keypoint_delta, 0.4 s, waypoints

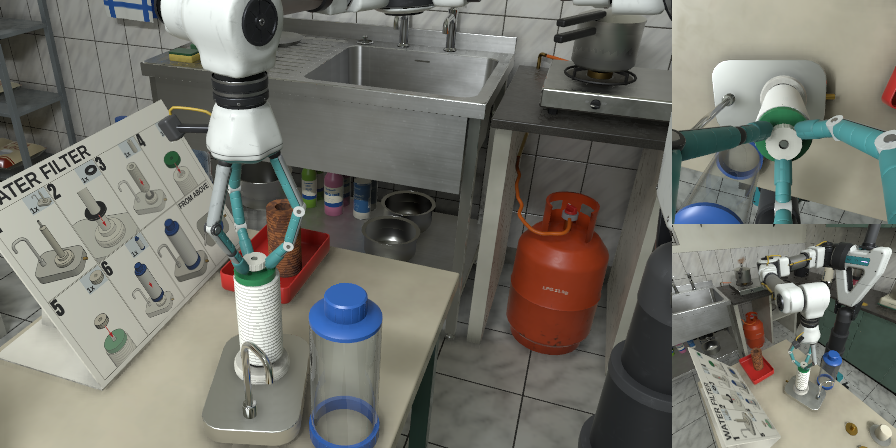R -101 417 646, 0 100 0, 56 0 83, 22, tips 0 -17 199, 14 8 199, -17 9 199. Camera 618, 0 49 87, 100 0 0

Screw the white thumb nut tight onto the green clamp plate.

R501499502499500523501500476t500521493i474490489m524483489
